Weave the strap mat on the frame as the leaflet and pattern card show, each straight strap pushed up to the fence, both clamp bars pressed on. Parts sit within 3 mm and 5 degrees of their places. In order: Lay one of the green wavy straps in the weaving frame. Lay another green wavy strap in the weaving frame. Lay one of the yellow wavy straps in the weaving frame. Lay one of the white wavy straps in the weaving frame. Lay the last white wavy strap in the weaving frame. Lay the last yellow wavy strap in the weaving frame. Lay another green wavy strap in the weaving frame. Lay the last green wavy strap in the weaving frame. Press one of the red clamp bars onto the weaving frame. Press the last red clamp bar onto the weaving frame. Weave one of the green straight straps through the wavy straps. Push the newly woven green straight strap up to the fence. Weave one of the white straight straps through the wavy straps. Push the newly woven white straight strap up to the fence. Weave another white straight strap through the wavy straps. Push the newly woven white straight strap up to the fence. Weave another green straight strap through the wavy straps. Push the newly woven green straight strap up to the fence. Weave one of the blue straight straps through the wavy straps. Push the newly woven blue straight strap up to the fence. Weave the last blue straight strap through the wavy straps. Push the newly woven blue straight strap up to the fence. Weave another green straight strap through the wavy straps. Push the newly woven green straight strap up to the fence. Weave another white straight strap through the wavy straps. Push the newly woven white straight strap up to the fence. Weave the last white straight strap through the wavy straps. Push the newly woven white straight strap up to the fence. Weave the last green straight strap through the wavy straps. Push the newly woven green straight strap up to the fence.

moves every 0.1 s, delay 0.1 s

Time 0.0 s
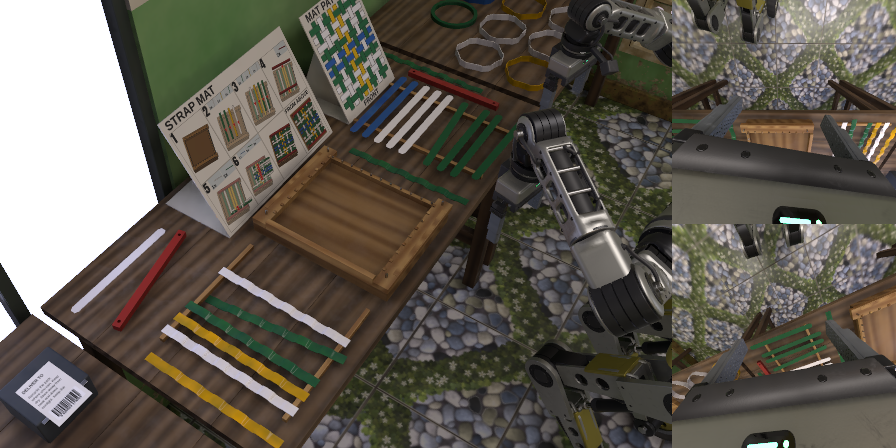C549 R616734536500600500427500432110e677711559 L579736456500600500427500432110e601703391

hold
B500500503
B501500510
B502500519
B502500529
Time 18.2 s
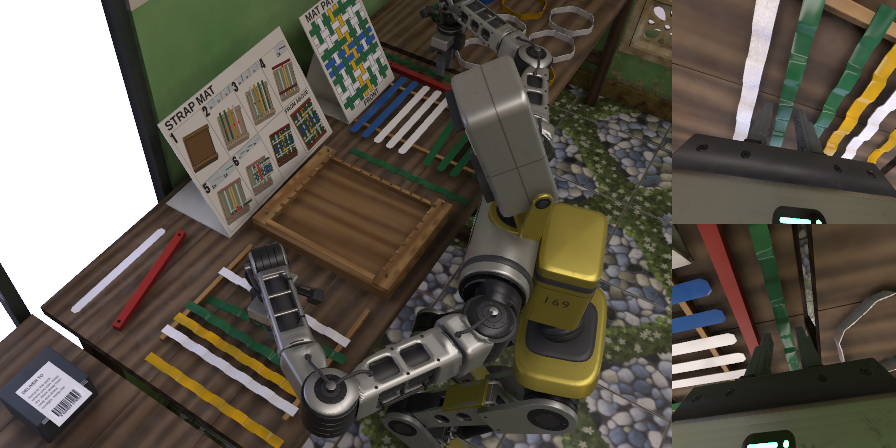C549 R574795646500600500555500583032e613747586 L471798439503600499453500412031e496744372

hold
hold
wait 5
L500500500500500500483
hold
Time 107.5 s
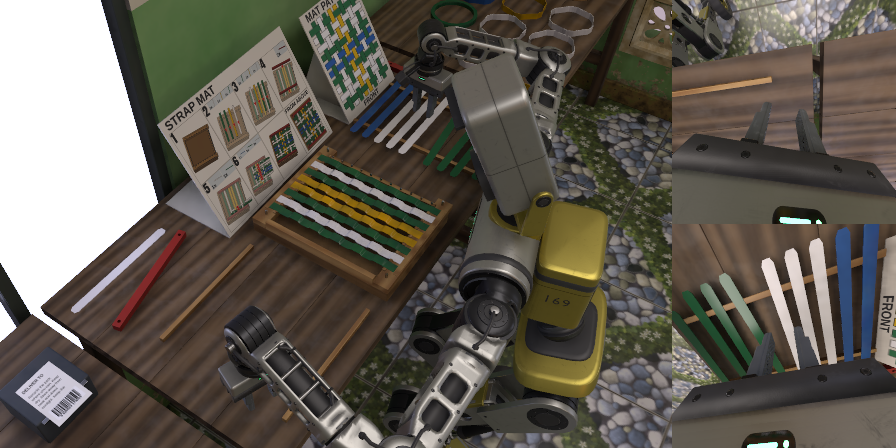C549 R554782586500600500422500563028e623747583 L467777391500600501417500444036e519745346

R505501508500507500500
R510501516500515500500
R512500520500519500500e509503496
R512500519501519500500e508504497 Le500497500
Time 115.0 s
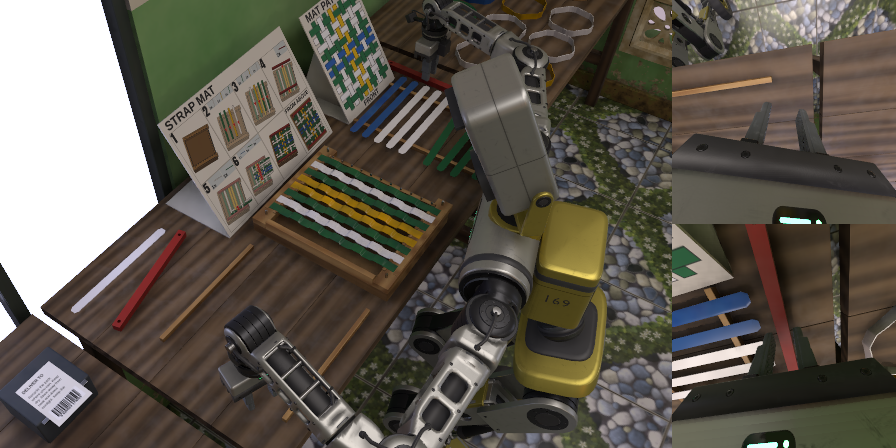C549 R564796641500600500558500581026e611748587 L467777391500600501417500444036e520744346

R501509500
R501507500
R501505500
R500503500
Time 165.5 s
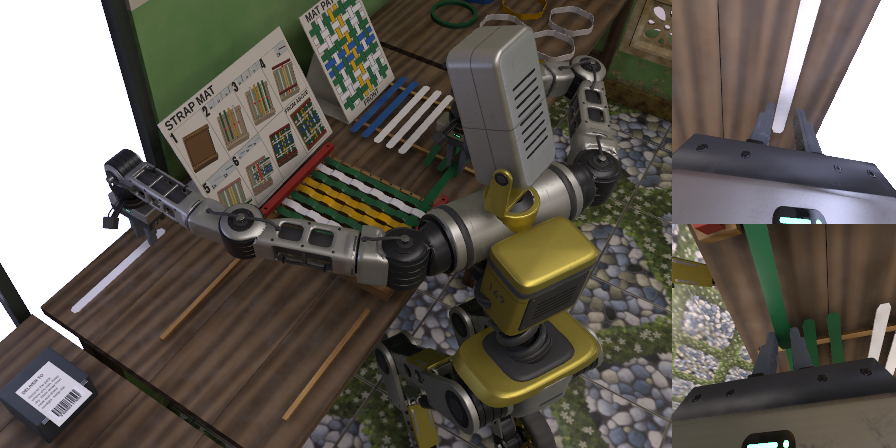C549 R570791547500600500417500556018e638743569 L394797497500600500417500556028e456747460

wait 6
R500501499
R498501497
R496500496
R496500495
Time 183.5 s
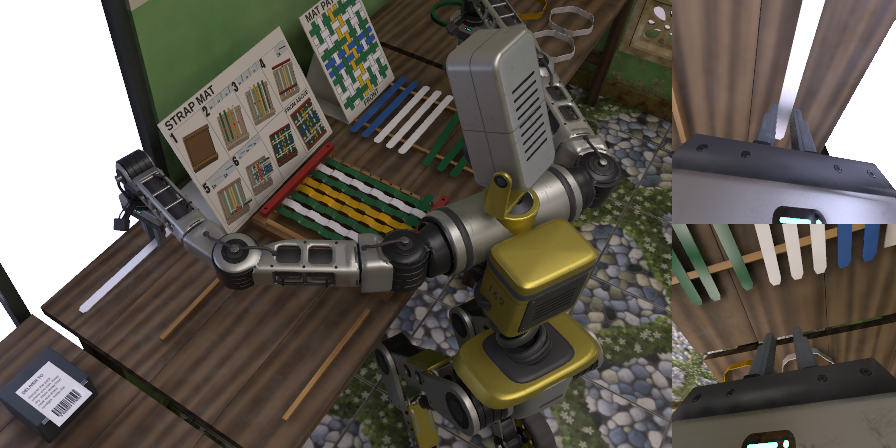C549 R586780635500600500418500557025e608737567 L402793492500600500417500556018e455749443

hold
hold
hold
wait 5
L507498496
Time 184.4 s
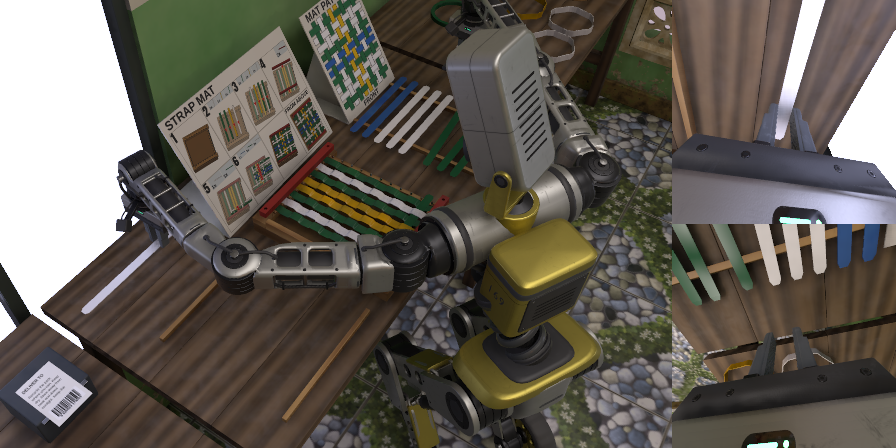C549 R586780635500600500418500557025e608737567 L404792491500600500417500556018e455749441

L514496491
L521494486
L526492483
L532489480
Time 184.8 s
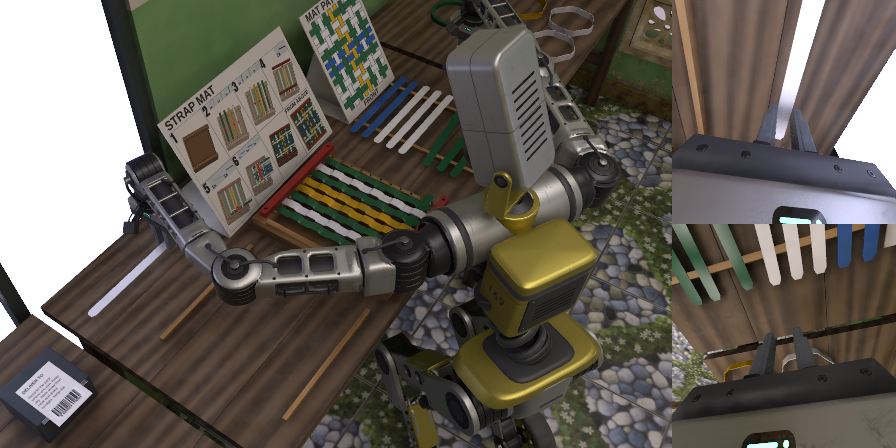C549 R586780635500600500418500557025e608737567 L409790487500600500417500556018e455749433

L536488477
L538487477
L538487478
L539488483
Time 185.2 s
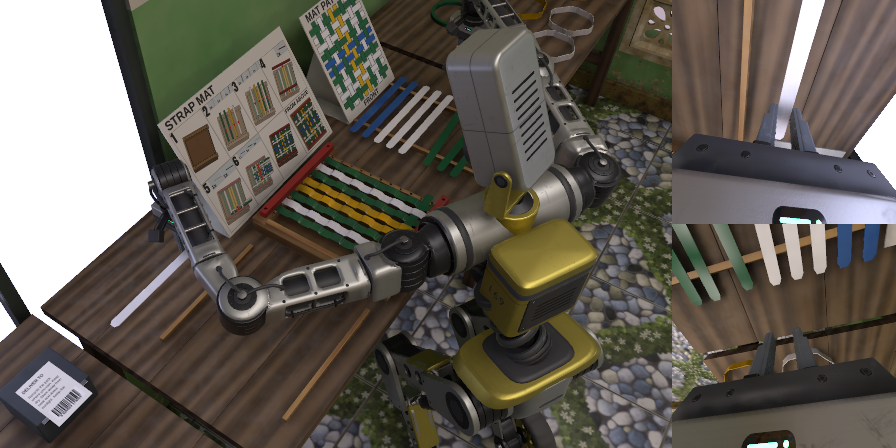C549 R586780634500600500418500557025e608737567 L424785478499600500417499556018e460748418

L541490489
L543491497
L543492505
L542495513
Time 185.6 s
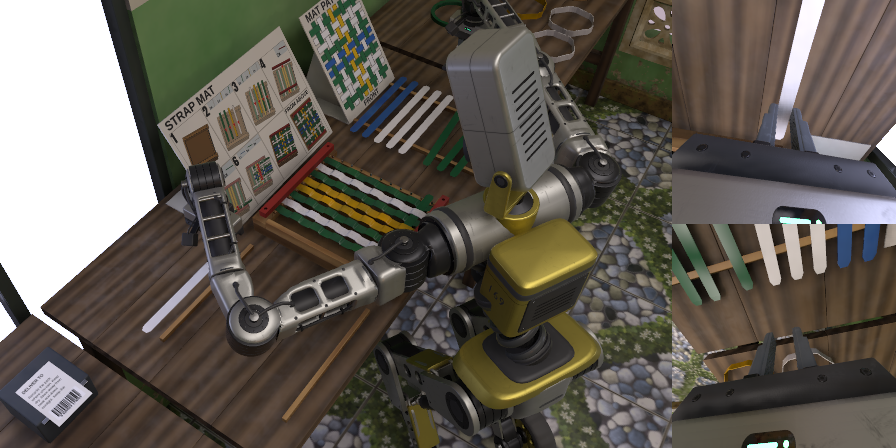C549 R586780634500600500418500557025e608737567 L442781473499600500417499556018e464747408

L540497520
L538499525
L537499527
L535499528
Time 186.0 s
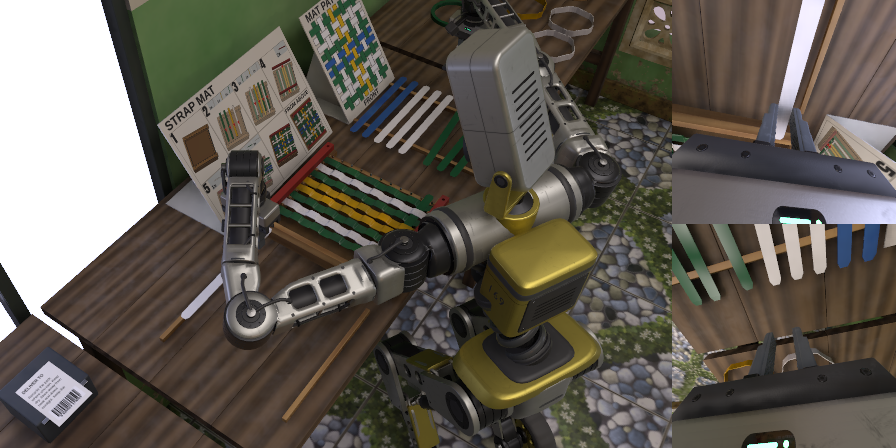C549 R586780635500600500418500557025e608737567 L459779481500600500417500556018e462747413

L535500528e489497533
Re501500500 L535501529e490496536
L536501529e491496540
Re497500499 L536499529500500499500e493497544
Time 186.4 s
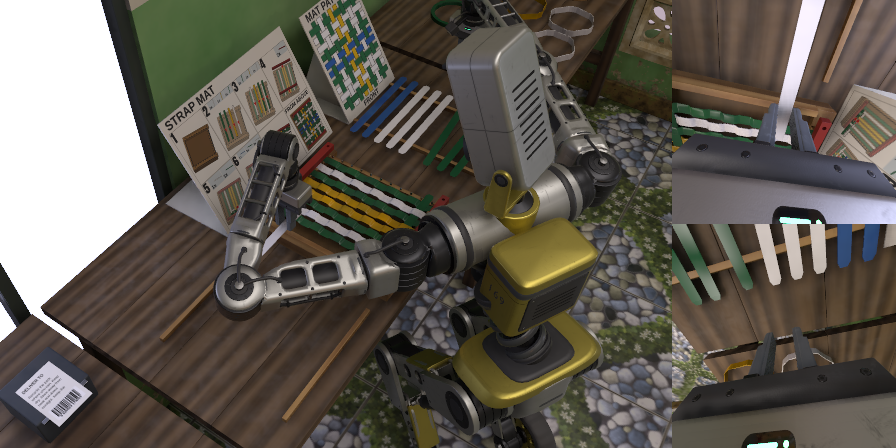C549 R586780635500600500418500557025e608737567 L475779493500600500417500556018e457747427

L538497529499502498500e496496546
L537499528497505495500
L535501525495509493500
L531501520493511491500
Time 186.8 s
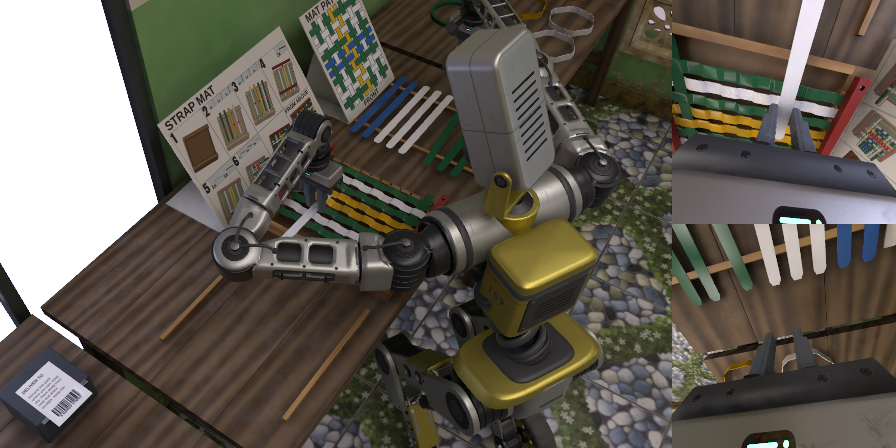C549 R586780635500600500417500556025e607737566 L491779506503600497419504559018e455745447

L527500516492512490500e506496533
L524500512492512491500e507492528
L521500510492513492500e508494527
Re503500501 L518500509491513492500e509495526
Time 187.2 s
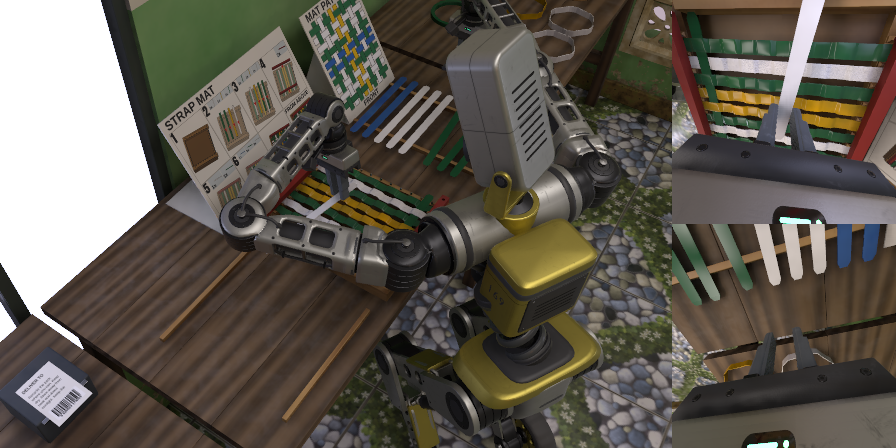C549 R586780635500600500417500556025e607737566 L502779513514598486431520569018e457744463

L516500508491512492500e510493525
L515499507490512493500e511491524
L513498506490512493500e512491524
L512498506490512494500e513491524
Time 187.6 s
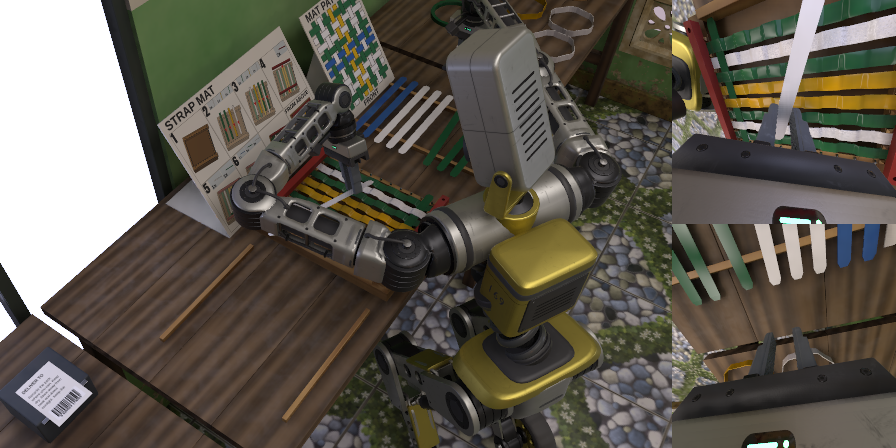C549 R586780635500600500418500557025e607737566 L510779517521592467450539577018e461741474

Re502500501 L511499505489512495500e515491524
L510499505489513495500e517491525
L509498505489513495500e519492524
Re498500499 L509497504489512496500e520491524
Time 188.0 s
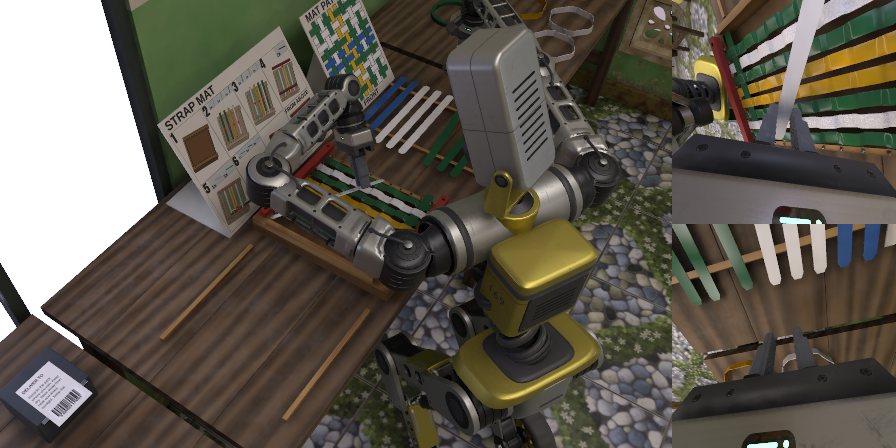C549 R586780635500600500417500557025e608737567 L515778519521583448469556577018e468737485

L509497504488512497500e523487524
L509497504488513498500e529478523
Re498500499 L509499503488513498500e535470522
L507500503488512498500e544466522
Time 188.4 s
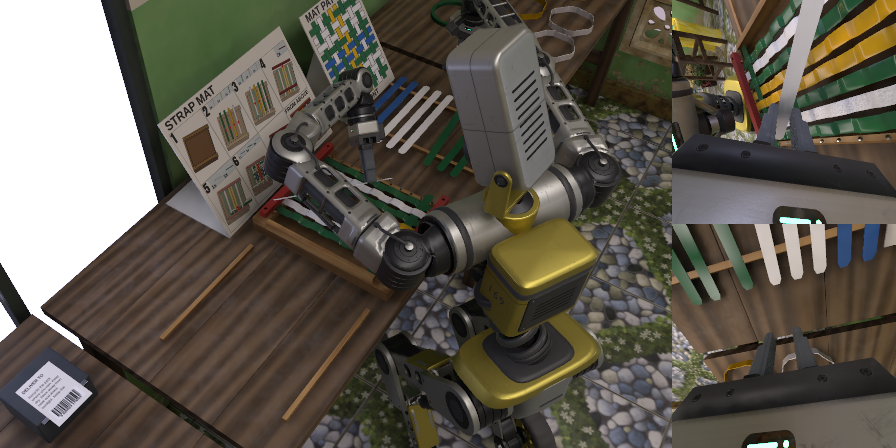C549 R586780635500600500418500557025e607737567 L519777521514571431487570570018e478731496

Re502500501 L507499503488512499500e555464522
L506499503489512500500e567467521
Re502500501 L504499503491510501500e564475515
L501499501496506501500e540488508
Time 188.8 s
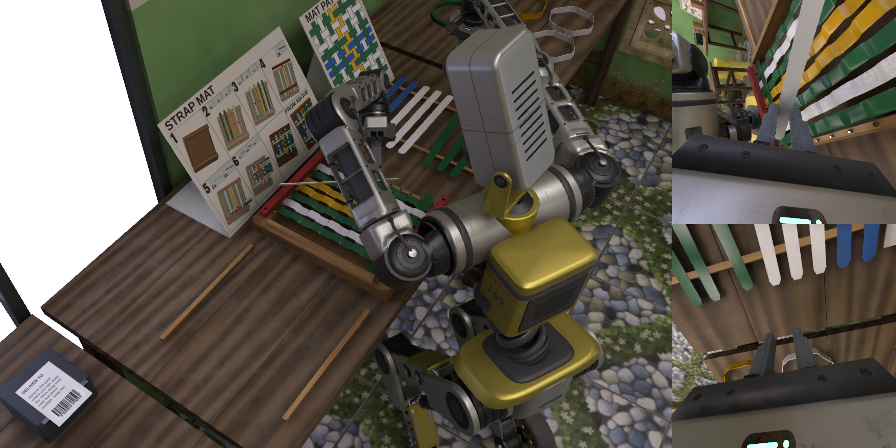C549 R586780635500600500418500557025e607737566 L522777522501557418500582557018e502716505

Re502500501 L500500500499502500500e514496502
hold
hold
hold
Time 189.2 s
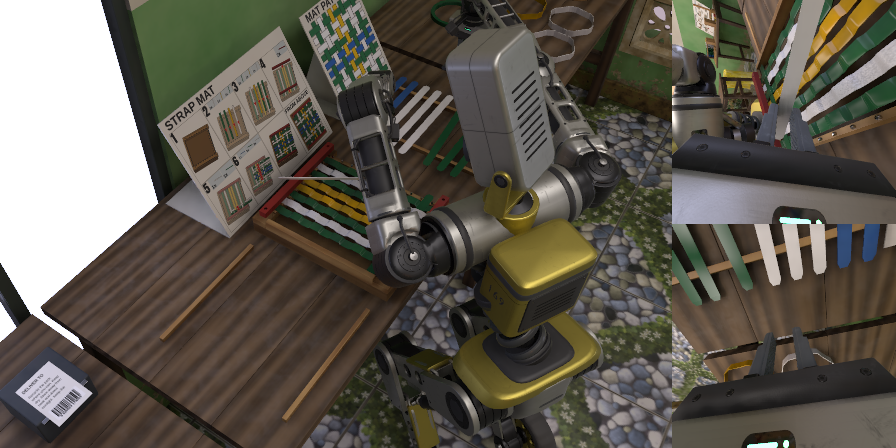C549 R586780635500600500417500557025e608737567 L523776523497553416503584553018e512713507

hold
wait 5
L501500500501499500500
L503501501503497500500e492499497
L504501501505494500500e486499495
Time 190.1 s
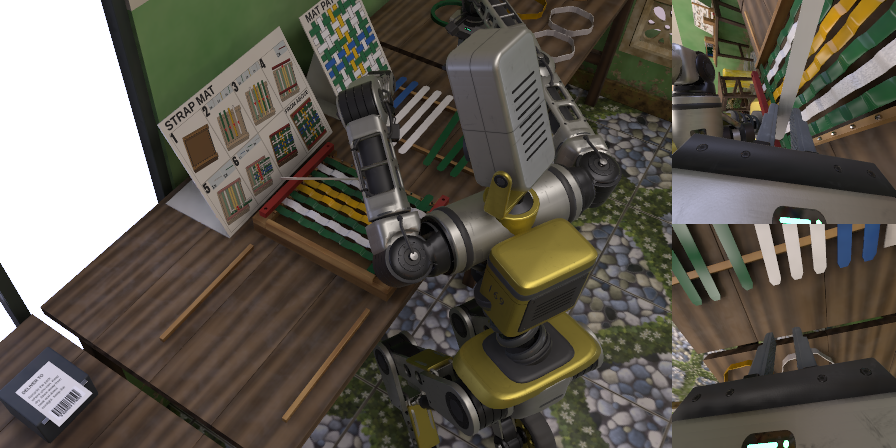C549 R586780635500600500418500557025e608737567 L523777523498554416502584554018e512713507

L504501502507493500500e482498493
L504501502509492500500e481496491
L505501503509490500500e481496489
L505501503509489501500e481496489
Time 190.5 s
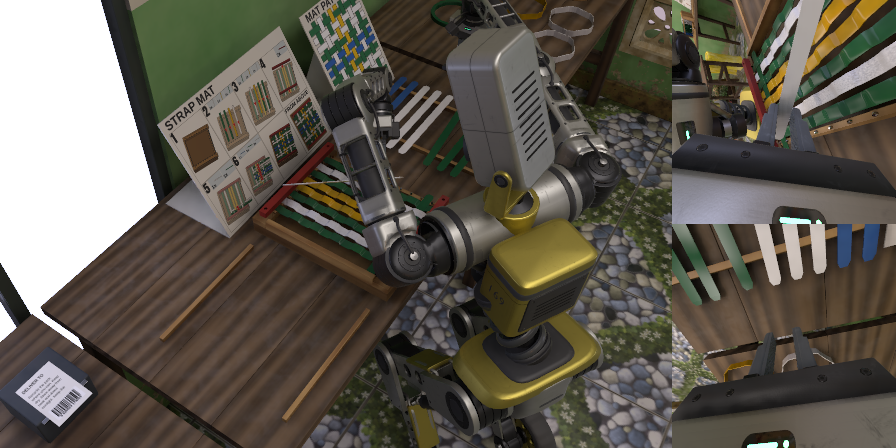C549 R586780635500600500418500557025e608737567 L525777524505562422496578562018e505712504

L505501504510490501500e481496488
L505501504510490502500e482497488
L504501504510490502500e483498488
L504501504510490502500e483498488
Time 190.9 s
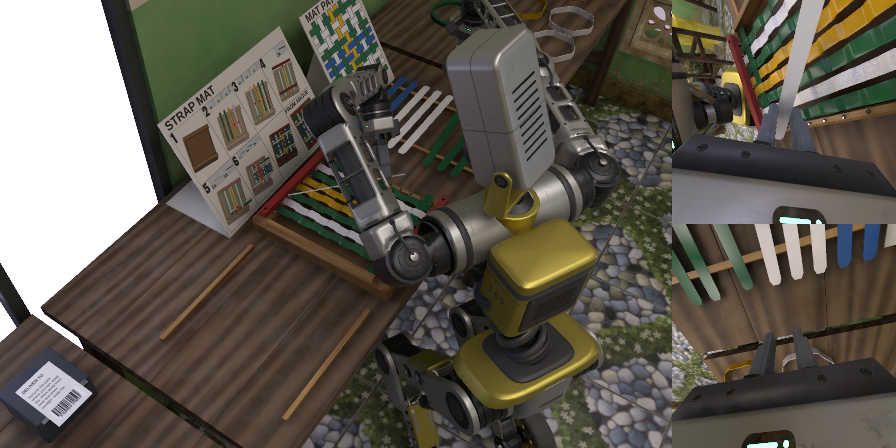C549 R586780635500600500418500557025e608737567 L527778525515573433484568571018e497710499

L505501504509490503500e484499488
L504501504509490503500e485499488
L504500504509490504500e486499488
L504500503509490504500e487500488
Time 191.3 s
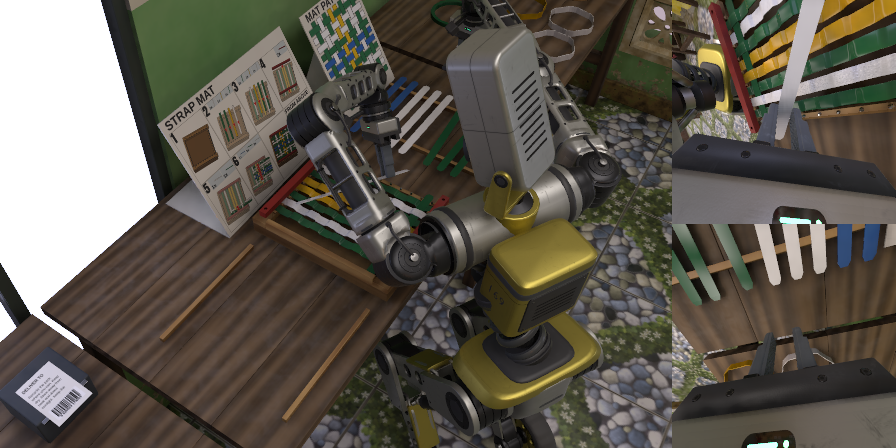C549 R586780635500600500418500557025e607737567 L529778527521583449469555577018e490709494

Re501500500 L504501504509490504500e488500489
L503501504509490504500e489501490
Re502500501 L503500504508490505500e490501491
L502501504508490505500e492501492
